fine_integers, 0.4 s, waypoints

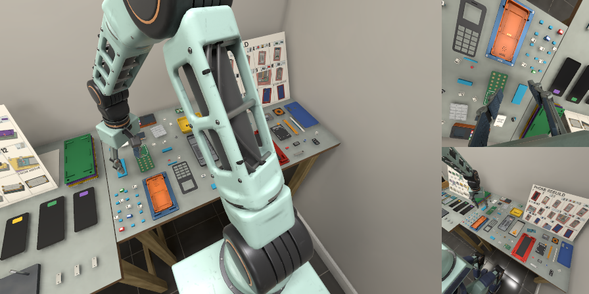R 479 203 88, 4 17 -99, -59 80 11, 67. Base. Camera -13 101 660, 55 -28 -78, -45 -89 0
47877,20305,8751,-9381,28929,2209,6701,0,0,0

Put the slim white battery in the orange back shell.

55827,23721,9155,-15062,25681,3569,6702,-8,7,0
